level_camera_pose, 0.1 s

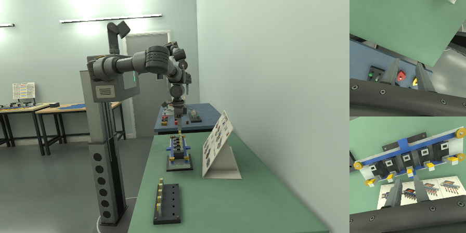R 9 328 1115, 1 100 0, 5 0 100, 26. L 61 190 1558, 0 100 0, -98 0 -20, 36. Base. Camera 552, -1 23 97, 100 6 0
R502582529501600500505500600026 L515548640500600500402500480036 B500500500

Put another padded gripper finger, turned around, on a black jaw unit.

R500572521500600499533501594026
